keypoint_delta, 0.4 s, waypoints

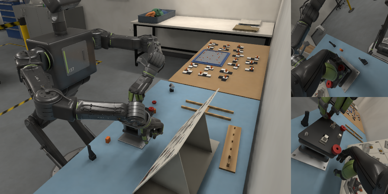R 7 615 722, 0 100 0, 58 0 81, 29, tips 15 25 125, 24 69 126, 6 69 126, -10 40 66, -21 39 60. L -47 540 886, 0 100 0, 76 0 65, 18, tips 15 -31 124, 24 -64 126, 6 -64 125, -10 -43 55, -22 -42 51. Base. Camera 673, -1 50 87, 100 2 0

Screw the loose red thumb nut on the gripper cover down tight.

R500500500500499500500499500t500500500i500500500m500500500r500500500l499500500 L500500500489500487509500512t500491498i499505499m500504499r500500500l500500500 B500500500
